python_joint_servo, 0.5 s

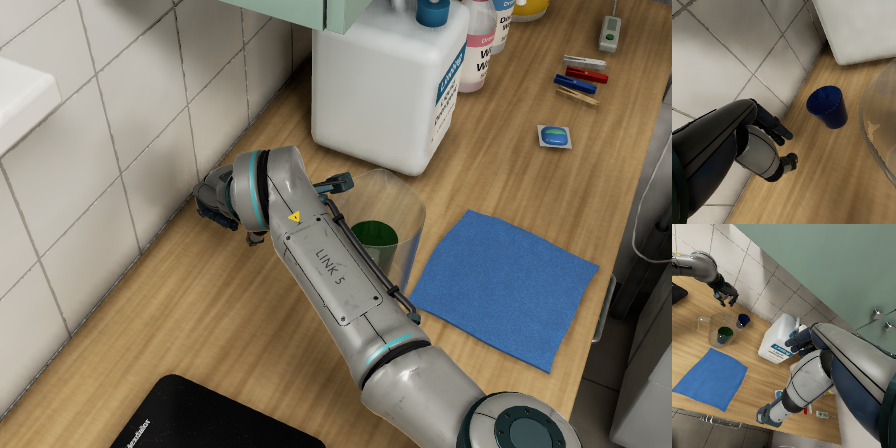R joints 170 34 50 86 -22 -95 60, 479 -137 431, 0 0 -100, 99 12 0, 93, tips 15 -10 122, 21 103 119, 4 105 123, -13 105 119, -28 101 98. L joints 98 21 80 39 -64 -58 15, 788 163 94, 8 -3 -100, -95 30 -8, 20, tips 15 -30 122, 23 -65 123, 6 -65 123, -8 -31 78, -18 -32 70. Torso joints 780. Camera 285 568 812, 44 -50 -74, -73 -68 3
right.servo_j([2.960, 0.591, 0.881, 1.505, -0.392, -1.664, 1.052])
right.gripper.move(0.093)
right.move_thumb(0.015, -0.010, 0.122)
right.move_index(0.021, 0.103, 0.119)
right.move_middle(0.004, 0.105, 0.123)
right.move_ring(-0.013, 0.105, 0.119)
right.move_little(-0.028, 0.101, 0.098)
left.servo_j([1.702, 0.371, 1.403, 0.678, -1.120, -1.008, 0.263])
left.gripper.move(0.020)
left.move_thumb(0.015, -0.030, 0.122)
left.move_index(0.023, -0.065, 0.123)
left.move_middle(0.006, -0.065, 0.123)
left.move_ring(-0.008, -0.031, 0.078)
left.move_little(-0.018, -0.032, 0.070)
torso.move(0.780)

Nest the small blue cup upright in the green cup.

right.servo_j([2.961, 0.592, 0.881, 1.506, -0.392, -1.664, 1.052])
left.servo_j([1.675, 0.363, 1.367, 0.709, -1.151, -0.932, 0.288])
left.gripper.move(0.007)
left.move_thumb(0.016, -0.039, 0.119)
left.move_index(0.023, -0.059, 0.122)
left.move_middle(0.006, -0.059, 0.121)
left.move_ring(-0.008, -0.030, 0.074)
left.move_little(-0.017, -0.031, 0.067)
